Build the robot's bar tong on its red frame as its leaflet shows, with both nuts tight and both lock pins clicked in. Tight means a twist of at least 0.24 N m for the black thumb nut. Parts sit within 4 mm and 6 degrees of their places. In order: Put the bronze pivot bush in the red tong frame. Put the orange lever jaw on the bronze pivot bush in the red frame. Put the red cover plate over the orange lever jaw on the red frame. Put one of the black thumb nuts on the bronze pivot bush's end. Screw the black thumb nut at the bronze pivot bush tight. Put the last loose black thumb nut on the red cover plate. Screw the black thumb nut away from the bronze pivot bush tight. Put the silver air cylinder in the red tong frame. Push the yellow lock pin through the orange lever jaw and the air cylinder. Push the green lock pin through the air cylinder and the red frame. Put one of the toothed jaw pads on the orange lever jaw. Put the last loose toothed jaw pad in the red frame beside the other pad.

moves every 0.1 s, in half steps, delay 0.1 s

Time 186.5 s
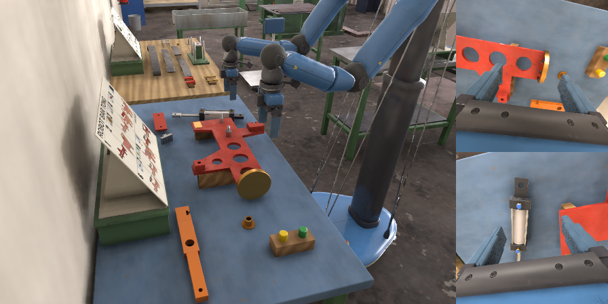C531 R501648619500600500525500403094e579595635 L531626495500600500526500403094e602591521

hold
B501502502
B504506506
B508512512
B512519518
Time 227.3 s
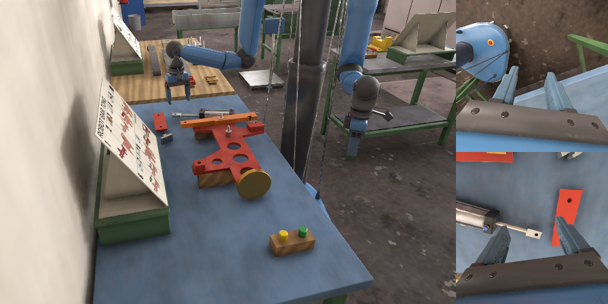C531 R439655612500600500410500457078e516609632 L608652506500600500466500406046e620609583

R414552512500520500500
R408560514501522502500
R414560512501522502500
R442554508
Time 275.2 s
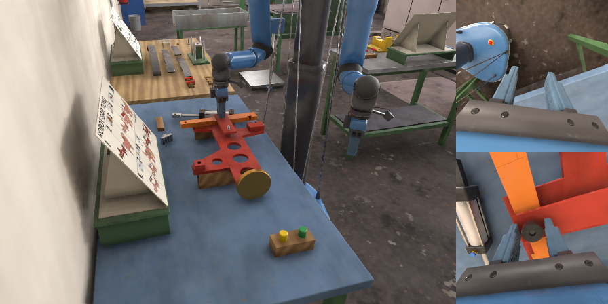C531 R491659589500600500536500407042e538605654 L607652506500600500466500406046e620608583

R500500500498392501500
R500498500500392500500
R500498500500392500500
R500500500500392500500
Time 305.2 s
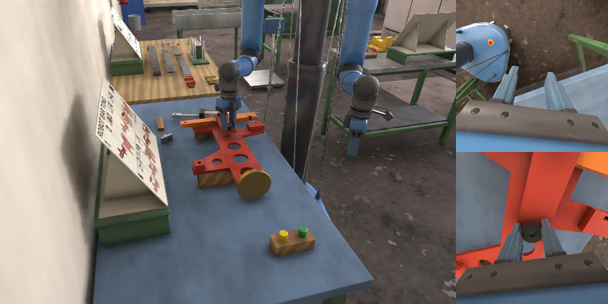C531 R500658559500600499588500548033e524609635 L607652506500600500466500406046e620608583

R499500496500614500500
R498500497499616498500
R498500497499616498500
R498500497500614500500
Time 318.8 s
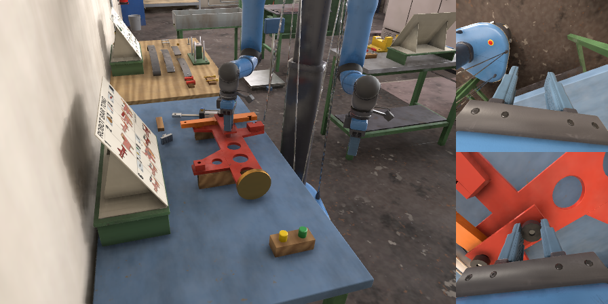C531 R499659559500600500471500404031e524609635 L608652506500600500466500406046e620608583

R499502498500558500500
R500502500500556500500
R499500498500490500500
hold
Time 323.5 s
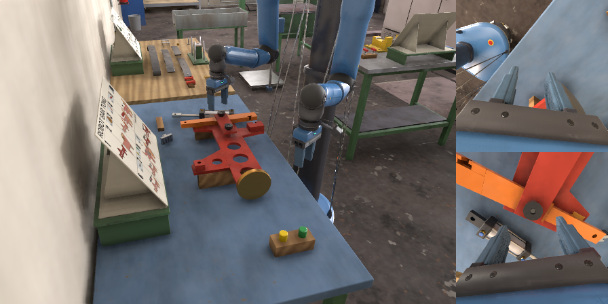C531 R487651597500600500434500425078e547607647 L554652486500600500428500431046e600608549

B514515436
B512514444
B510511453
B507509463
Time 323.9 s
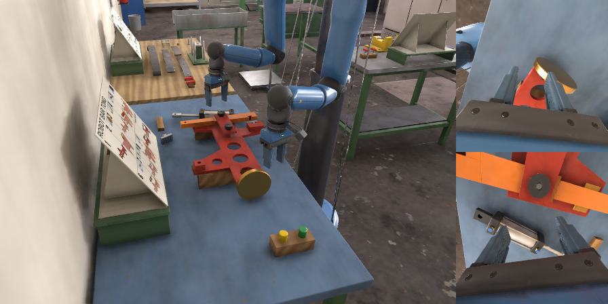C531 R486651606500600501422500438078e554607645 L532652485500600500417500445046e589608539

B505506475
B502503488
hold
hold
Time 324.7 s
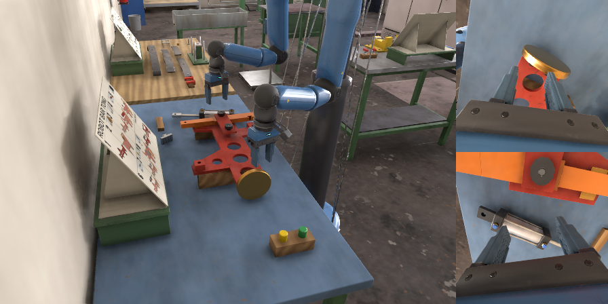C531 R486651609500600501419500442078e556607644 L527652486500600500414500449046e586608537

R496518529500460500500
R494526545500438500500
R493534558500420500500
R493538561500414500500
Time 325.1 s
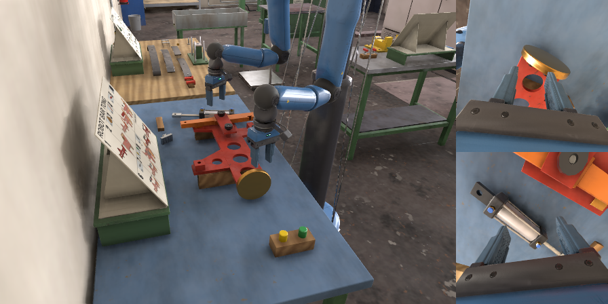C531 R484657618500600500453500412078e560607643 L527652486500600500414500449046e586608537

R490540557500418500500
R492542542501442502500
R496540522501468502500
R498524508
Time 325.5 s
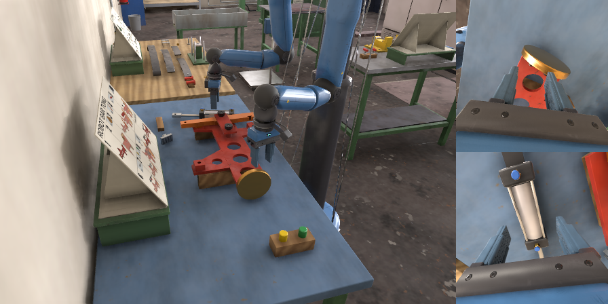C531 R483666627500600500496500400078e562607641 L527652486500600500414500449046e586608537

R499508503500496500500
hold
hold
R503516498502502499500
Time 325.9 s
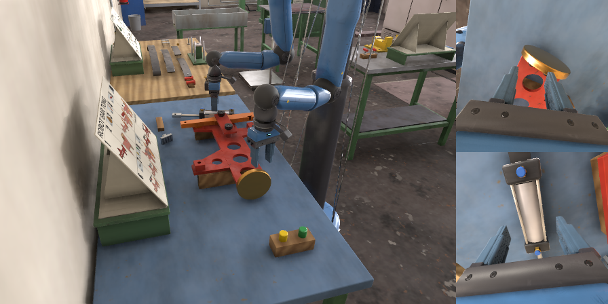C531 R483667627500600500498500400078e562607641 L527652486500600500414500449046e586608537

R506534498502504499500
R504550499
R504560499
R503554501
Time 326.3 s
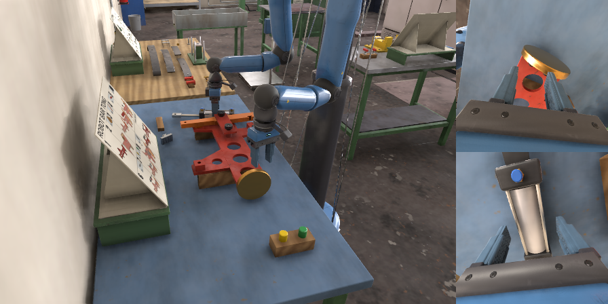C531 R484678627500600501496501400078e561607641 L527652486500600500414500449046e586608537

R499540503501500502460
R498524501500500500460
R500510500500500500460
R500502500
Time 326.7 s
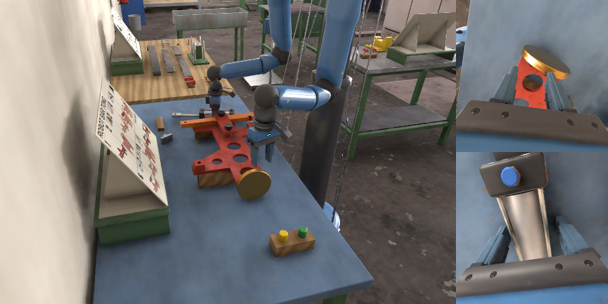C531 R484684627500600501496501400078e560607641 L527652486500600500414500449046e586608537

hold
hold
hold
R500500500500500500460
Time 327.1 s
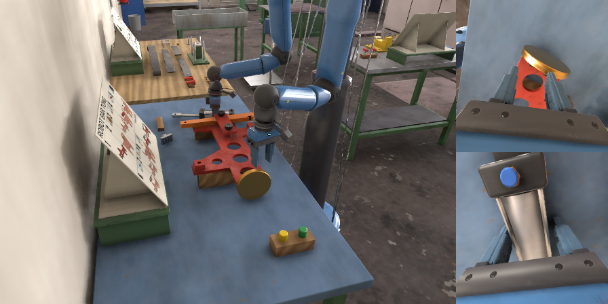C531 R484684627500600501496501400054e560607641 L527652486500600500414500449046e586608537

R500500500500500500460
R500500500500500500490
R500500500500500500490
R500500500500500500490
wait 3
R501500502
hold
hold
R501478494500502500500 L517500486500492500500
R500454486500506500500 L533500470500484500500
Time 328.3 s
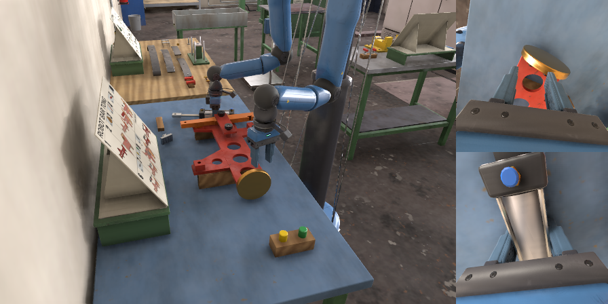C531 R484683627501600501496501400050e561607641 L528652484500600500416500446046e586609537

R492428467498512501500 L539498464500482500500
R490410449498518501500 L537500465500482500500
R487404439500520500500 L524500479
R486410437500522500500
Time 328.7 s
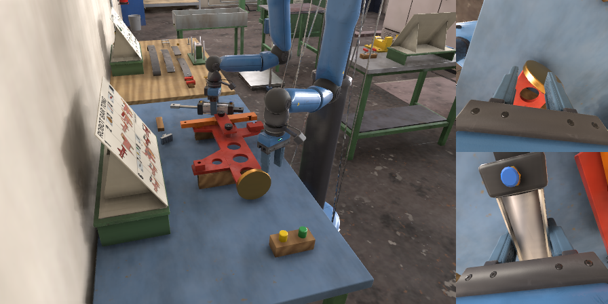C531 R483666617500600501483501401050e558607643 L535652478500600500422500437046e586608537

R487418441498522501500 L500500500
R487428446498520501500
R490448446500518500500
R491470441500520500500
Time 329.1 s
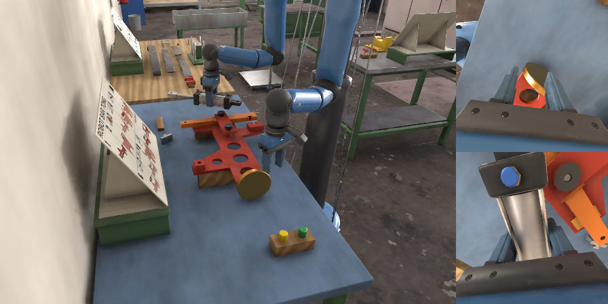C531 R480652605500600501467501405050e550608641 L535652478500600500422500437046e586608537

R488482421498528501500
R483486403498534501500
R480490395500534500500
R477494395497534499500
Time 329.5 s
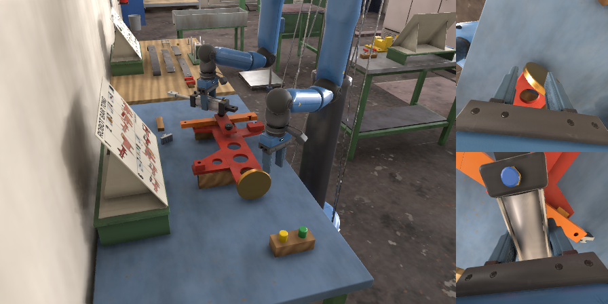C531 R476651585500600501445501416050e538608633 L535652478500600500422500437046e586608537

R480498395497536499500
R484502398498536501500
R484508398498536501500
R482514399498536501500
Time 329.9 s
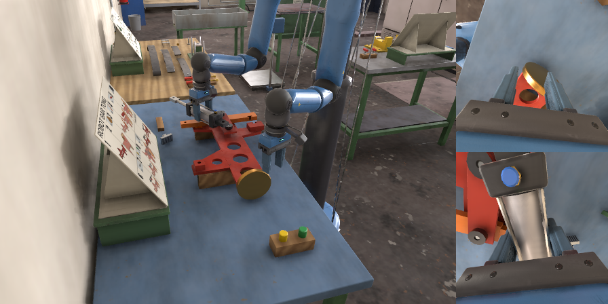C531 R472653562501600501424501436050e526605620 L535652478500600500422500437046e586608537

R480514400498534501500
R479514398498534501500
R479514401498534501500
R483514410498532501500
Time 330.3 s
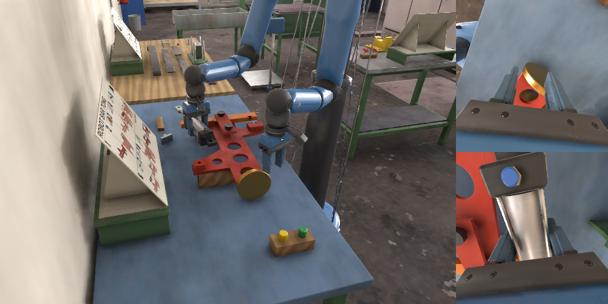C531 R468659540501600501409501459050e517597603 L535652478500600500422500437046e586608537

R489518435498524501500
R496518462497512502500
R499508484497504502500
R499496498498502501500
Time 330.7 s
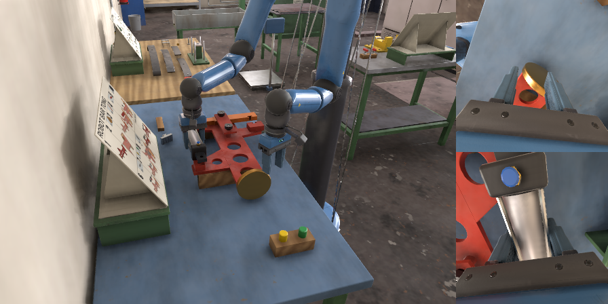C531 R466664530500600500405500470050e513592595 L535652477500600500422500437046e586608537

hold
hold
R500494500
hold
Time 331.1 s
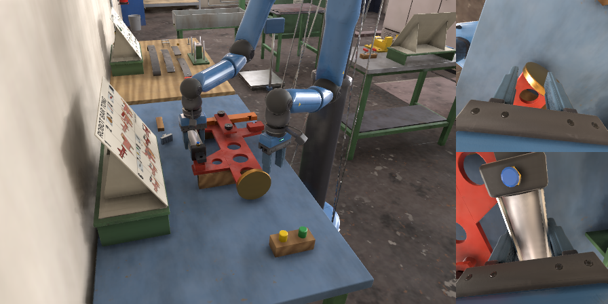C531 R466664530500600500404500470050e513592595 L535652478500600500422500437046e586608537

R500494500500502500500
R496494501499506498500
R494496502499508498500
R497500502
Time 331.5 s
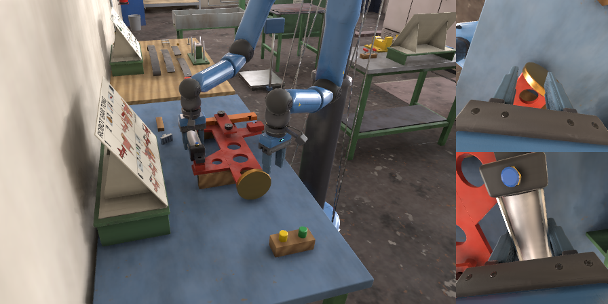C531 R465664530501600500403501474050e512591594 L535652478500600500422500437046e586608537

R499502503
R501502502
R502500499
hold
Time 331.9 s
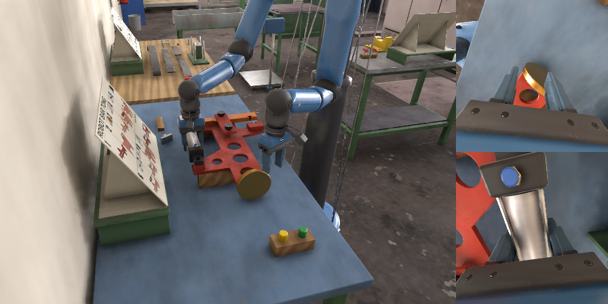C531 R465666531501600500403501474050e511591594 L535652478500600500422500437046e586608537

hold
hold
R501490502
R501488502
hold
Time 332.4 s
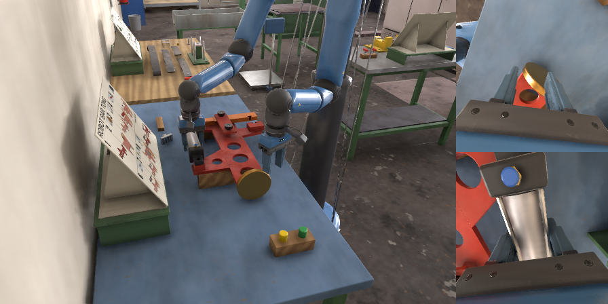C531 R465666531501600500403501474050e511591594 L535652478500600500422500437046e586608537

hold
R500494500
R500496500
hold
R501494502
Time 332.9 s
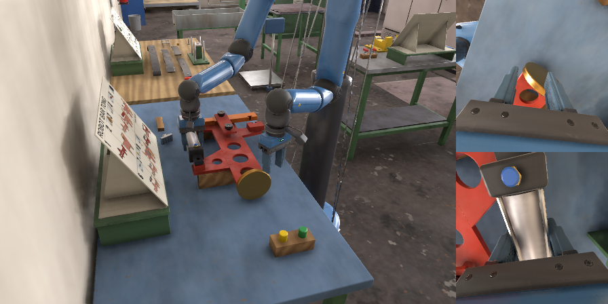C531 R465666531501600500403501474050e511591594 L535652478500600500422500437046e586608537

hold
hold
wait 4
R503490501
hold
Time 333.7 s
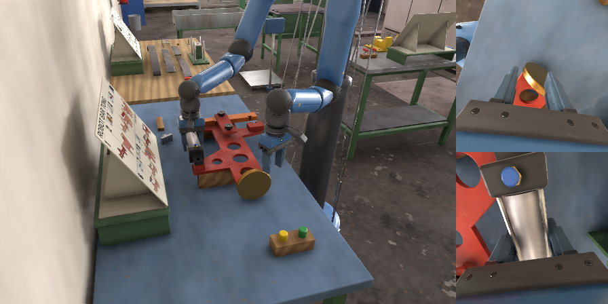C531 R465666531501600500403501474050e511591594 L535652478500600500422500437046e586608537

hold
R500494500
R500500500498500501520
hold
hold
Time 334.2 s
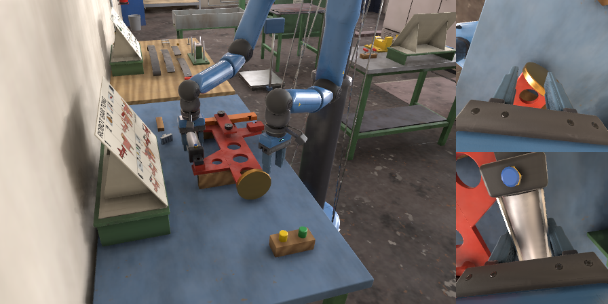C531 R465666530501600499403500474050e511591594 L535652478500600500422500437046e586608537

hold
hold
hold
hold
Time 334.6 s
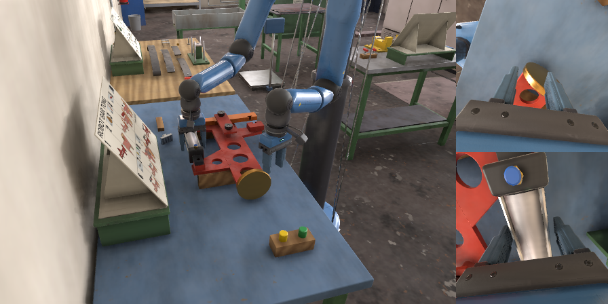C531 R465666531500600499403500474070e512591595 L535652478500600500422500437046e586608537

hold
hold
R501474502 L503502479500498500500
R502448503 L503506454500496500500
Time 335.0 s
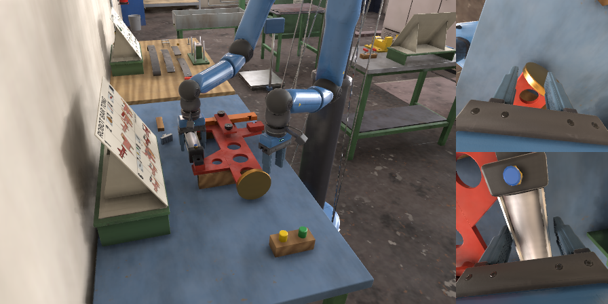C531 R465665531501600499403500474070e512592595 L535652477500600500422500437046e585608536

R499438503502498499500 L504510427500494500500
R497440509502494499476 L505516405500494500500
R487458538500482500500 L509518392500494500500
R480482570502470499500 L511518391500494500500
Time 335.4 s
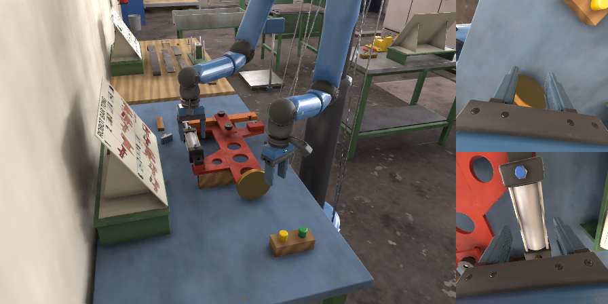C531 R465652533500600499404500470070e513594599 L536656459500600500425500434046e578606523

R473496596502460499500 L510516394498494501500
R468500609501452502500 L507516396497494499500
R467502615501450502500 L506518402497494499500
R467502615502450499500 L503522411498494501500
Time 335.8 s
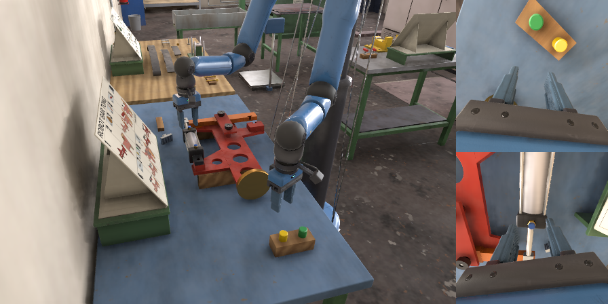C531 R458651554500600499419500441046e516600612 L538660436500600501428501430046e572600505

R468502613502450499500 L501528441
R470500612501450502500 L500528471
R469498615503450501500 L499518491
R467498619503450501500
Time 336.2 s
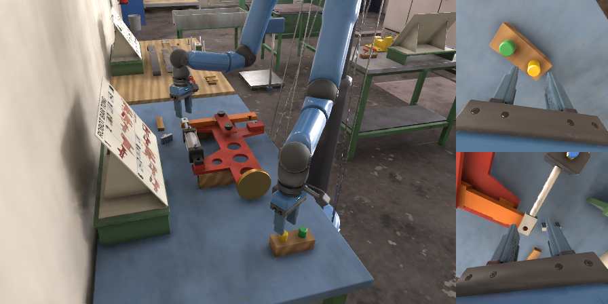C531 R451651579500600500447500415046e518604623 L539666424500600501430500429046e570595497

R467498619500450500500
R469500618500450500500
R468500616503450501500
R467500615503450501500
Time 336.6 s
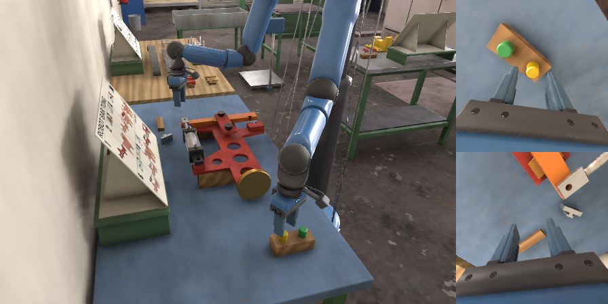C531 R444651606500600499484499401046e519605631 L539666425500600500430500429046e570595497

R465500613501450502500
R468500609501452502500
R476500589502462499500
R482500563502474499500
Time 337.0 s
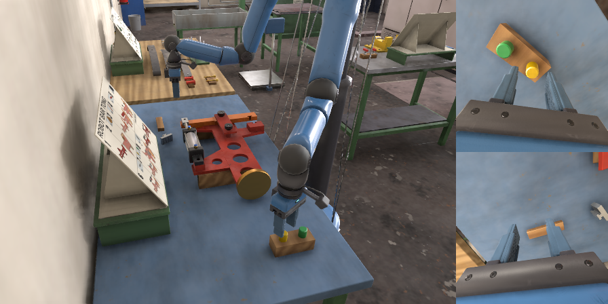C531 R437651630500600500520500402046e515604636 L539666425500600500430500429046e570596497

R491498533501486502500
hold
hold
hold
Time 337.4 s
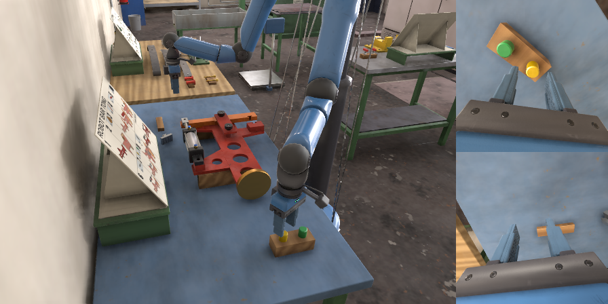C531 R436650636500600500529500404046e515604637 L539666425500600500430500429046e570596497

R500500500
hold
R498502501 L498498501
hold
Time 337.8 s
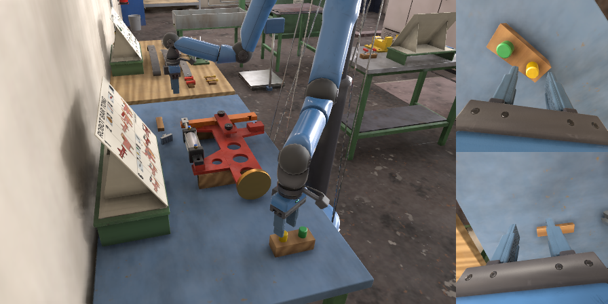C531 R436651636500600500529500404046e515604637 L539666425500600500430500429046e570596497

R498500501
hold
hold
L498516501
L498532501499500498500
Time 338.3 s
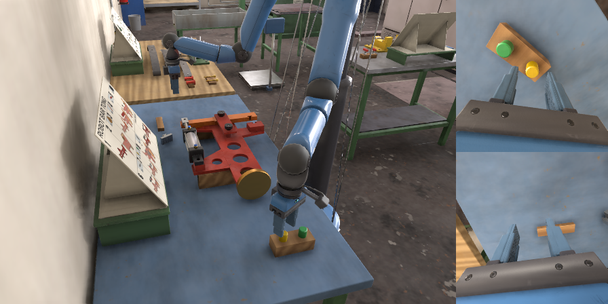C531 R435651636500600500529500404046e514604637 L538666424500600500430500429046e570595497

L498538501
L499534498500500500460
L500522500500500500460
L500508500500500500460
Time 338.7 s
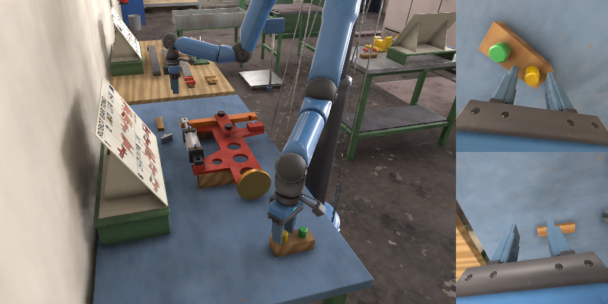C531 R435651636500600500529500404046e514604637 L538674425500600500430500429046e569594495

L501502502
hold
R500500500 L501500502500500500470
hold
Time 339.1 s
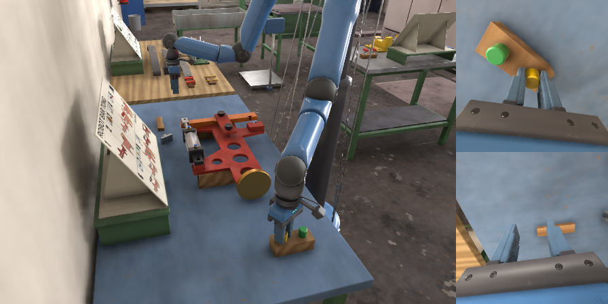C531 R435651636500600500529500404046e514604637 L538675425500600500430500429022e569594495

hold
hold
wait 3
L500478500
L499458503
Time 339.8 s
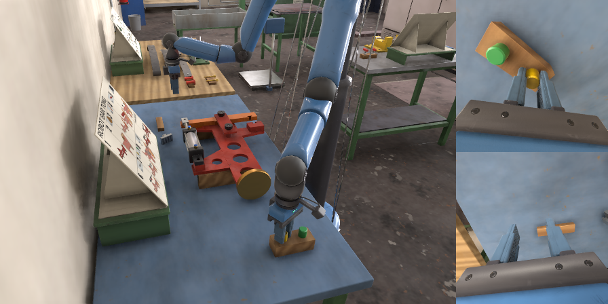C531 R435651636500600500529500404046e514604637 L538673425500600500430500429022e569594495

L499450506
L495452513
L483456546
L470456573
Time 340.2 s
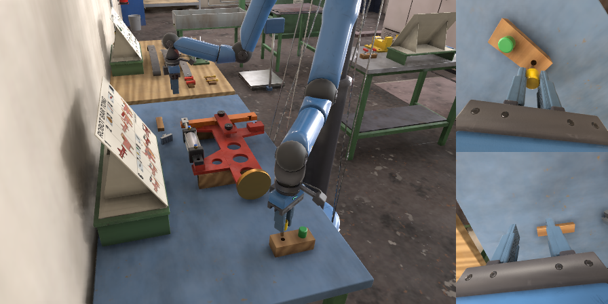C531 R435651636500600500529500404046e514604637 L536663429500600500430500429022e570598501

L462456594
L459454603
L459456607
L461460606
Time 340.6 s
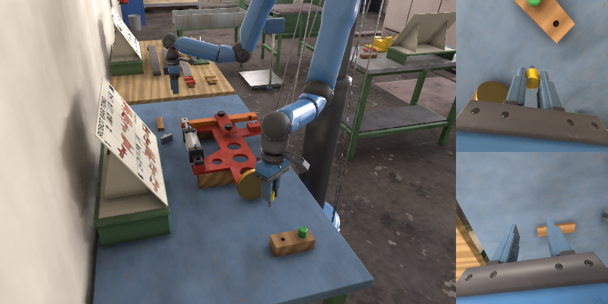C531 R435651636500600500529500404046e514604637 L527652451500600499430500429022e572604517

L460462605503496501500
L459464600
L465472584500498500500
L470484569500498500500
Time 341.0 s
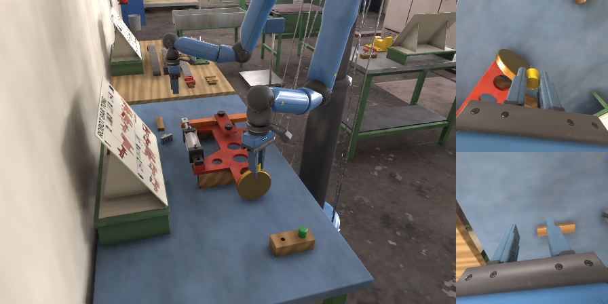C531 R435651636500600500529500404046e514604637 L519645473500600499431499428022e575606526

L462492576
L454496589
L449498600
L447500604
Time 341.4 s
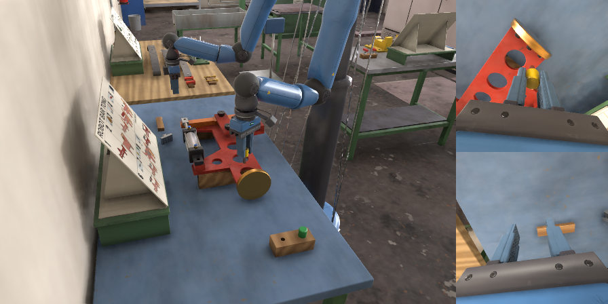C531 R435651636500600500529500404046e514604637 L510644492501600499432500427022e575607532

L444500603
L443502604
L441502605
L439502606
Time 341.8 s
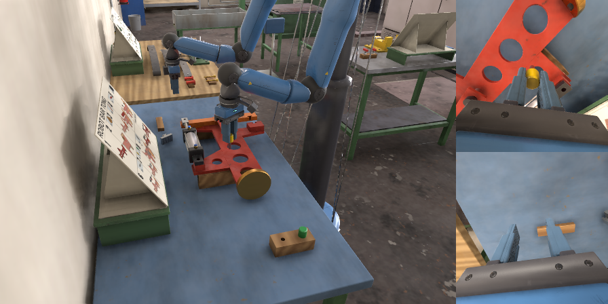C531 R435651636500600500529500404046e514604637 L497644515501600499432500427022e571607535

L437500603
L433498601
L430498600
L429498602
